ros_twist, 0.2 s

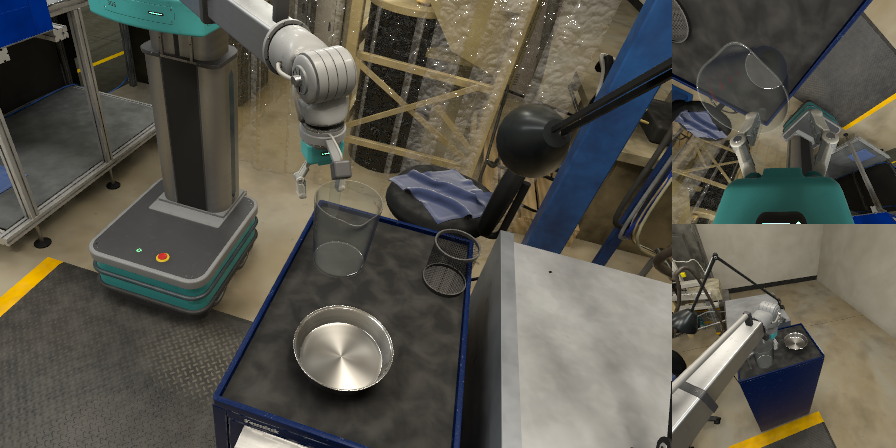R 651 719 174, -5 6 -100, 59 -80 -8, 53. Camera 1250 860 609, -76 -14 -63, -27 95 12

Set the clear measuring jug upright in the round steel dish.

twist: {linear: {x: 0.001, y: 0.001, z: -0.104}, angular: {x: 0.00, y: 0.00, z: 0.00}}
gripper: {position: 0.053}
